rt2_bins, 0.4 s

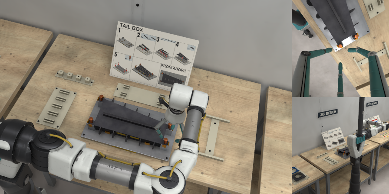R 368 -560 167, 0 0 -100, 48 -88 0, 62, tips 0 -39 200, 31 18 200, -31 18 200. Base. Camera -379 -578 1446, 57 11 -81, 27 -96 6

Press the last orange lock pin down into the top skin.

0 104 128 163 128 128 128 168 128 128 128 128 128 128 128 128 128 128 128 128
